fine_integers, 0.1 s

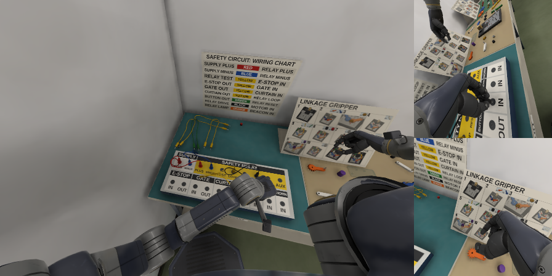R 350 -629 186, 16 39 -91, 92 -38 0, 12, tips 15 28 125, 15 66 125, 6 44 74, -10 40 66, -21 40 59. L 256 -261 83, 12 2 -99, -13 99 0, 3, tips 14 -37 124, 24 -56 126, 6 -54 125, -10 -43 56, -22 -42 51. Base. Head -11 52. Camera 106 -18 707, 61 -12 -78, -19 -98 0
35034,-62937,18585,-23715,-15863,-5257,1189,1544,2798,12468,1519,6570,12514,582,4404,7380,-970,3998,6572,-2107,3953,5940,25649,-26118,8267,-1991,30093,108,274,1445,-3728,12409,2418,-5571,12616,587,-5433,12488,-981,-4343,5553,-2198,-4155,5094,0,0,0,-1920,8989

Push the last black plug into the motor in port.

35004,-62942,18591,-23715,-15863,-5260,1236,1539,2811,12467,1498,6570,12510,615,4424,7343,-974,3988,6567,-2083,3957,5949,25855,-26249,8020,-2003,30082,101,0,1682,-5417,11810,2182,-4505,12200,608,-4786,12108,-990,-4300,5559,-2161,-4148,5120,6,14,2,-1904,8981
